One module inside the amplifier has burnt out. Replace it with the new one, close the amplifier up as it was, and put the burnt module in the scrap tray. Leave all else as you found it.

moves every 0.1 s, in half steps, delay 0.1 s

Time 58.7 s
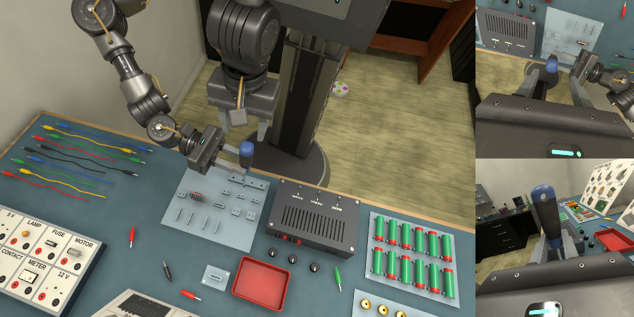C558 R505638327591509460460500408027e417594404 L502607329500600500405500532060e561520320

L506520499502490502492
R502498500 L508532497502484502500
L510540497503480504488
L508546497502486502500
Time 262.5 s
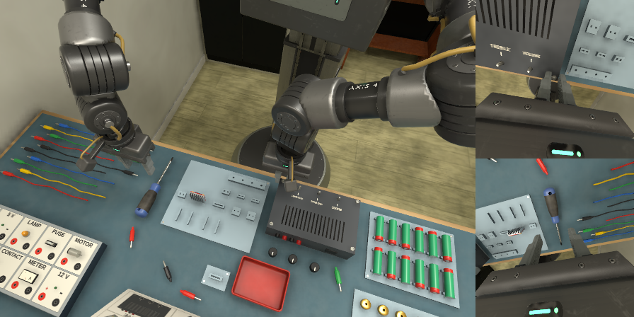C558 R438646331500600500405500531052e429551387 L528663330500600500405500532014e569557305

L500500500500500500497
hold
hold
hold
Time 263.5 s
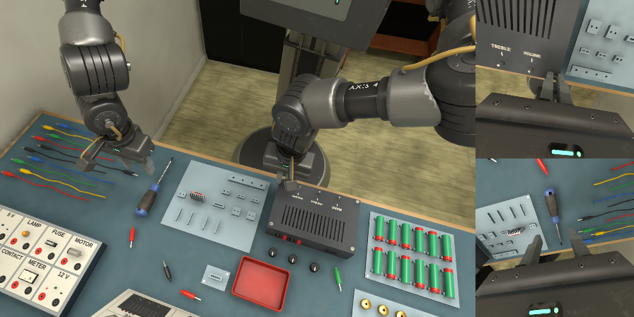C558 R438646331500600500405500531052e429551387 L528663330501600500405501532008e569557305

L500484502
L500482502
L500484500
L500488498
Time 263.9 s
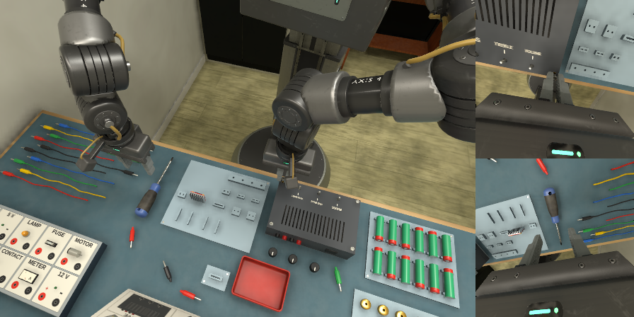C558 R438646331500600500405500531052e429551387 L528660331500600500405500532008e569555305

hold
hold
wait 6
L492500503
L479500506
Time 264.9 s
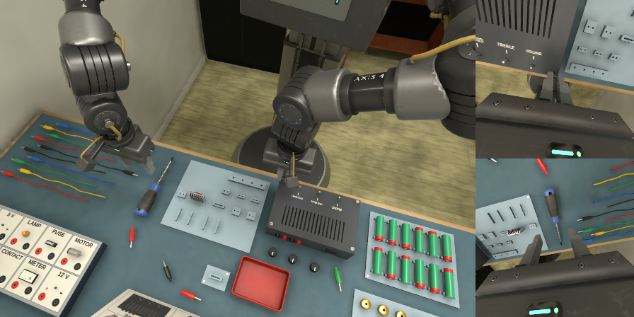C558 R438646331500600500405500531052e429551387 L528659331500600500405501532008e570554305

L467502508e471498511
L458502511e462500514
L454504511e460502515
L456506513
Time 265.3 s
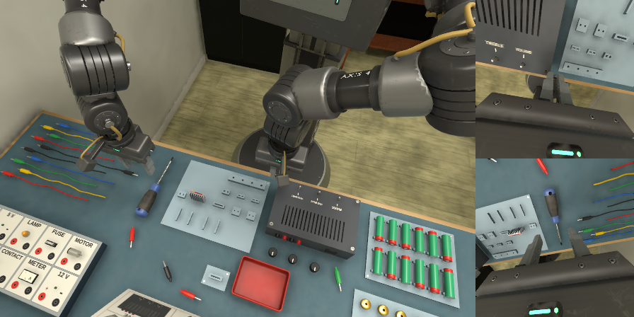C558 R438646331500600500405500531052e429550387 L522659332500600500405501532008e564554307

L467518508
L475528503
L488540501
L496544500500500502500
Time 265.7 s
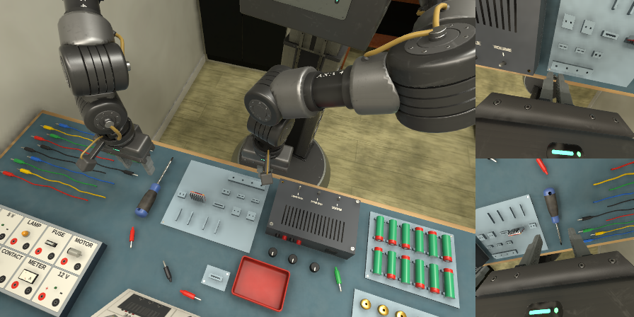C558 R438646331500600500405500531052e429550387 L515663334501600500405501532008e558557310

L500544500
L498536500
L498526502
L500518502
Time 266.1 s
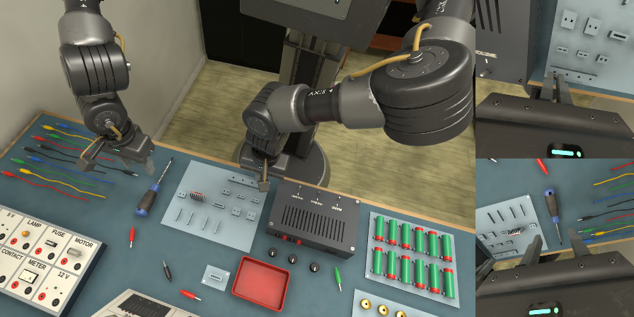C558 R438646331500600500405500531052e429550387 L515671334500600500405500532008e557564310

hold
L500504500
hold
L500500500
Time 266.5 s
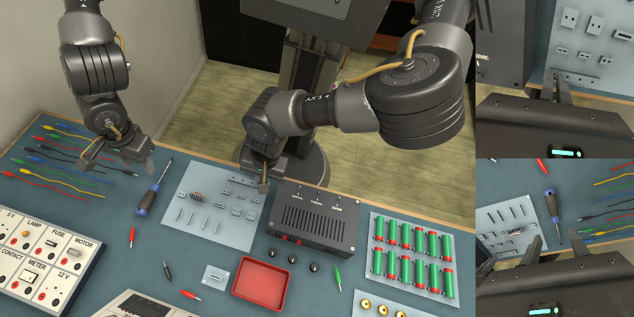C558 R438646331500600500405500531052e429550387 L514673334500600500405500532008e556566310

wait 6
L502500500
L504500498
L504504498
L502506500
L500508500
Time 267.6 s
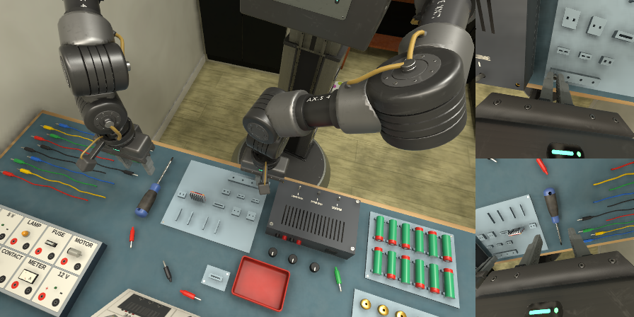C558 R438646331500600500405500531052e429550387 L515674334500600500405500532008e557566310

L498506500
L500506500
L500506502
hold
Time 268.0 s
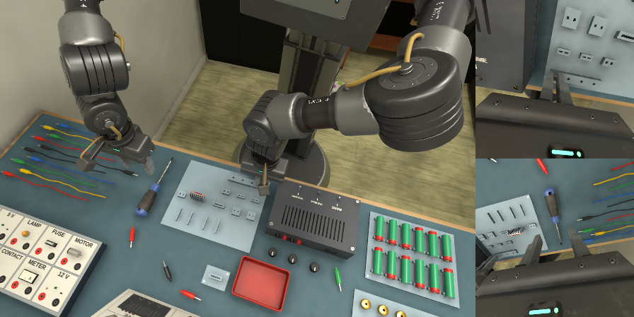C558 R438646331500600500405500531052e429550387 L515675334500600500405500532008e557567310

hold
hold
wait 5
L500500500500500500511
hold
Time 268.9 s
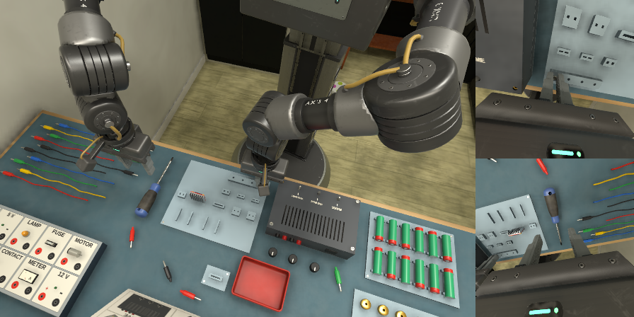C558 R438646331500600500405500531052e429550387 L515676334500600500405500532008e556568310

hold
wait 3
L502486500
L502470500
L500452500e504456497
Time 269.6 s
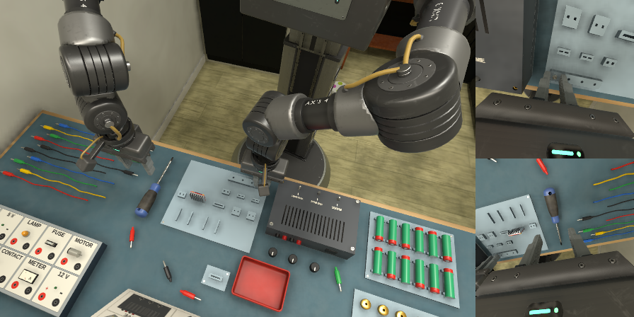C558 R438646331500600500405500531052e429550387 L515675334500600500405500532019e557567310

L500440500e504446498
L498436498
L501438494
L504452480
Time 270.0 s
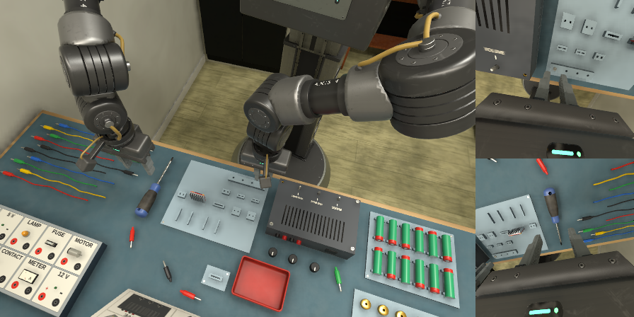C558 R438646331500600500405500531052e429550387 L515664334500600500405500532019e558558310

L506464464
L508480449
L509488439
L510496433
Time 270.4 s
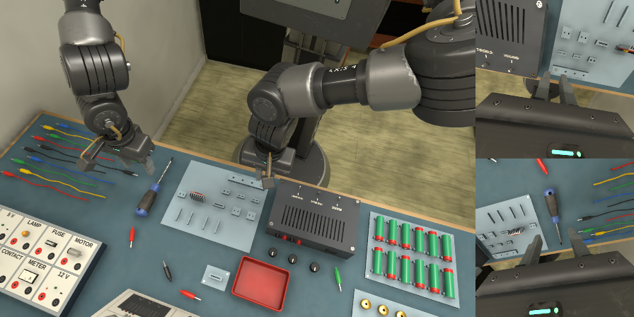C558 R438646331500600500405500531052e429550387 L516656328500600500405500532019e562552308

L510496431
L510496433
L510496433
L508500436e510496497
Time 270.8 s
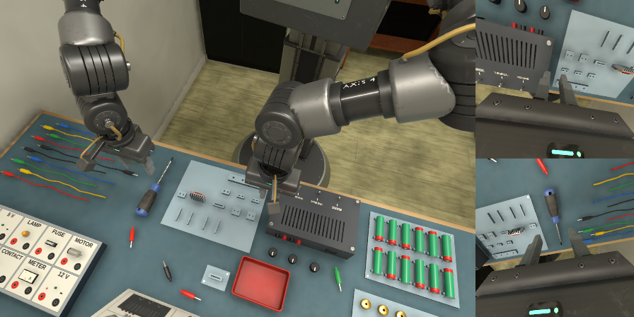C558 R438646331500600500405500531052e429550387 L517655314500600500405500532019e568551306

L505504440500500500500
L501514456
L501524476
L501528492
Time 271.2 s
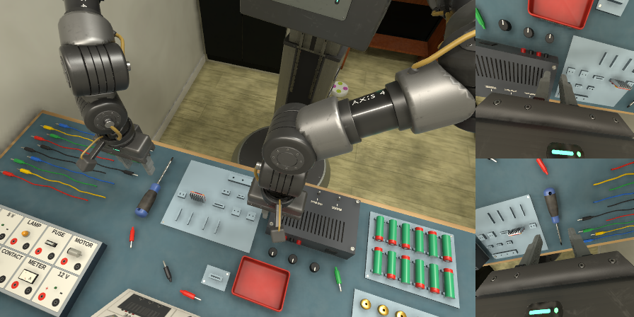C558 R438646331500600500405500531052e429550387 L518656303500600500405500532019e569552305

L500524498
hold
L500504500
hold
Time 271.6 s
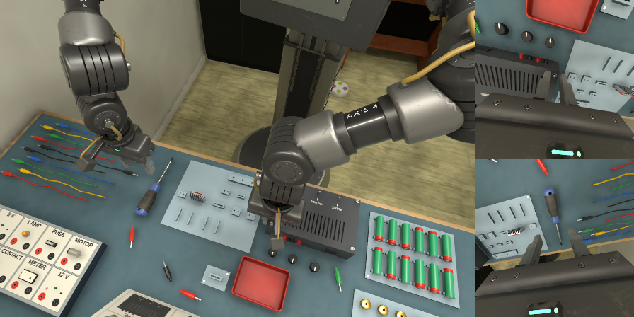C558 R438646331500600500405500531052e429550387 L518661302500600500405500532019e568555305

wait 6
L500504500
L500508500
L502512498
L502512498
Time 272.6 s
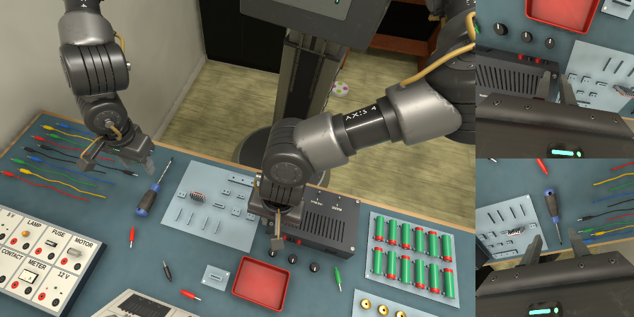C558 R438646331500600500405500531052e429550387 L518662301500600500405500532019e568556305

hold
hold
hold
L500500500500500500496
hold
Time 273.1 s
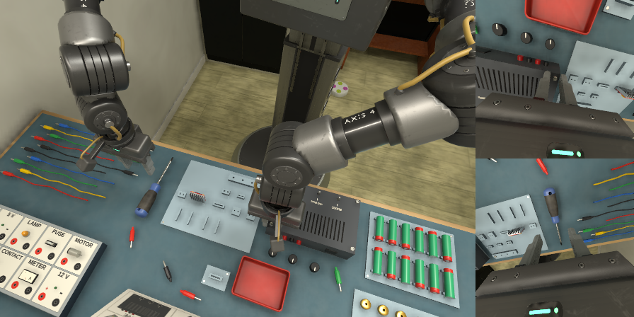C558 R438646331500600500405500531052e429550387 L519663301500600500405500532019e568557305

hold
L500500502500500500496
hold
L500500500500500500497
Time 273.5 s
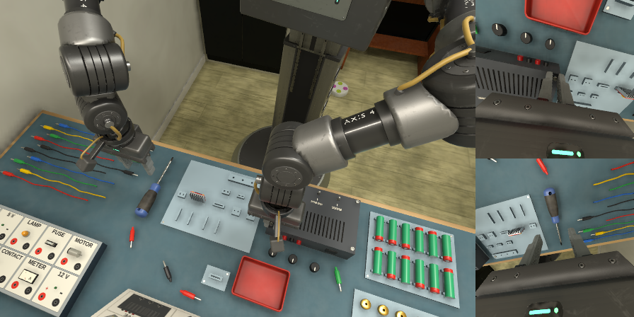C558 R438646331500600500405500531052e429550387 L519663301500600500405500532011e568557305

hold
hold
hold
L500498500500500500497
hold
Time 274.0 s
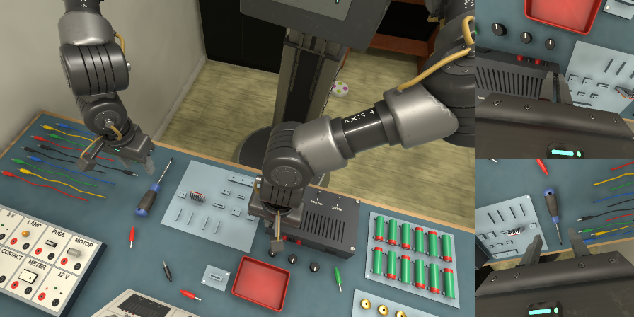C558 R438646331500600500405500531052e429550387 L519663301500600500405500532008e568557305

hold
hold
L500490500
L500480504
L494478517
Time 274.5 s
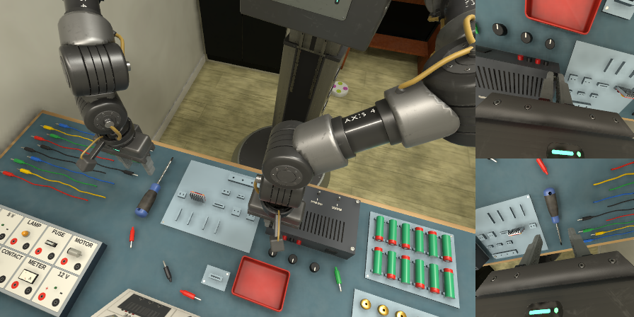C558 R438646331500600500405500531052e429550387 L518662301500600500405500532008e568557305

L488484533
L485490544
L484496552
L483500556
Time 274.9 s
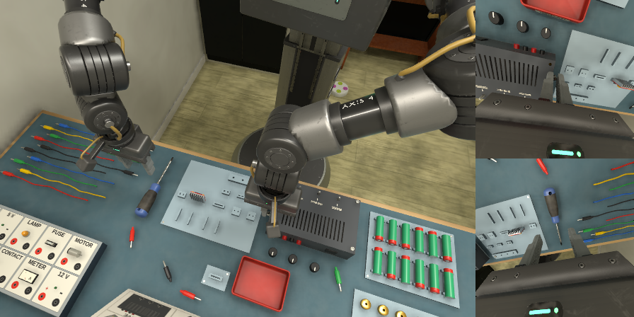C558 R438646331500600500405500531052e429550387 L516659308500600500405500532008e567554306

L483502556
L483504556
L483506554e470502513
L481504556
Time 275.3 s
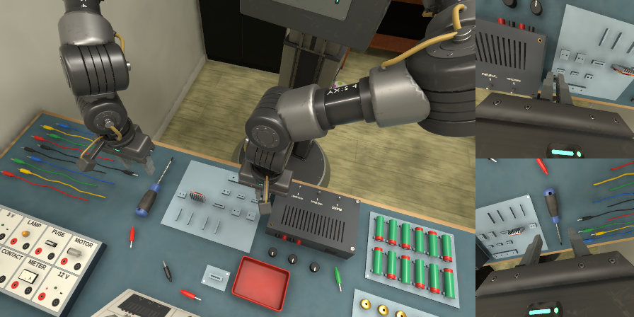C558 R438646331500600500405500531052e429550387 L514660317500600500405500532008e563555307

L481504554
L481502556
L481500554
L485506544
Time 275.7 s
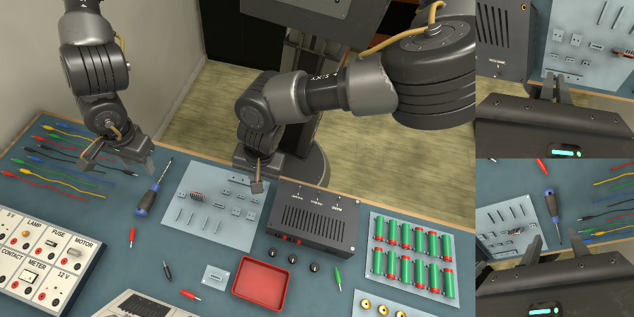C558 R438646331500600500405500531052e429550386 L510661330500600500405500532008e557556310

L490516535
L493534521
L497546510
L500548502
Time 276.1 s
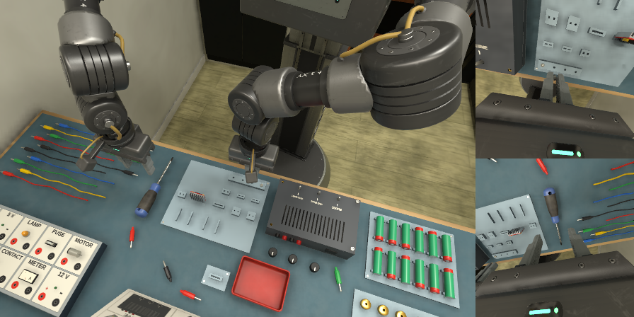C558 R438646331500600500405500531052e429550386 L508664336500600500405500532008e552559313

L500542500
L500530500
L502522502
hold
